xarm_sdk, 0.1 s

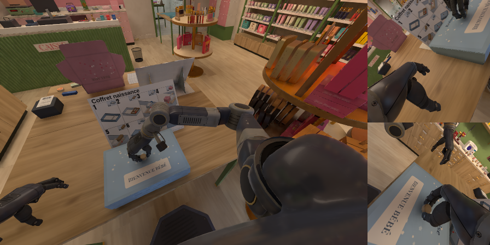R 400 22 110, 0 0 -100, 6 100 0, 18, tips 15 28 124, 24 60 125, 6 61 125, -10 43 56, -22 42 51. L 367 346 114, 1 0 -100, -86 52 0, 91, tips 15 6 124, 24 -100 125, 6 -99 125, -10 -40 66, -22 -39 59. Base. Head -26 49. Camera 104 -33 615, 59 -29 -75, -44 -90 0
right.set_servo_cartesian([399.8, 22.3, 110.2, -179.8, 0.1, 176.5])
right.set_gripper_position(160)
right.move_thumb(15.1, 27.5, 124.2)
right.move_index(23.8, 60.3, 125.5)
right.move_middle(5.8, 61.0, 125.0)
right.move_ring(-10.0, 43.2, 55.6)
right.move_little(-21.9, 42.1, 50.7)
left.set_servo_cartesian([366.6, 346.1, 114.3, -179.8, 0.3, -121.2])
left.set_gripper_position(802)
left.move_thumb(14.8, 6.1, 123.8)
left.move_index(23.7, -99.7, 125.2)
left.move_middle(6.0, -99.2, 125.4)
left.move_ring(-10.0, -40.5, 65.8)
left.move_little(-21.6, -39.2, 59.2)
base.move(0.0, 0.0, 0.0)
head.move(-25.8, 48.6)

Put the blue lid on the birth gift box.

right.set_servo_cartesian([399.3, 22.4, 105.7, -179.9, 0.1, 176.5])
right.set_gripper_position(29)
right.move_thumb(18.2, 54.7, 114.6)
right.move_index(21.3, 45.9, 120.4)
right.move_middle(5.6, 48.7, 119.4)
right.move_ring(-10.4, 42.7, 55.7)
right.move_little(-21.4, 41.6, 51.0)
left.set_servo_cartesian([366.5, 346.3, 114.3, -179.8, 0.3, -121.2])
left.set_gripper_position(805)
left.move_thumb(14.9, 6.2, 123.8)
left.move_middle(6.0, -99.4, 125.4)
left.move_ring(-10.0, -40.4, 65.9)
left.move_little(-21.0, -39.0, 58.6)
base.move(-0.1, 0.1, 0.0)
